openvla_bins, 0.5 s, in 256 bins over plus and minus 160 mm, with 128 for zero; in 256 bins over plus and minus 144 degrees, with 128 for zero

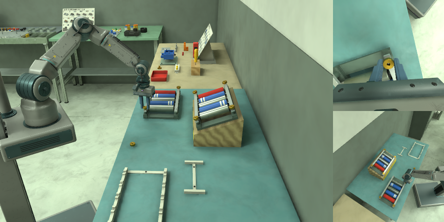R -118 -25 1626, 3 89 46, -94 -13 31, 25. Base. Camera 1637, -3 -89 -46

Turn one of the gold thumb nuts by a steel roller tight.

129 128 128 128 136 132 81 128 128 128
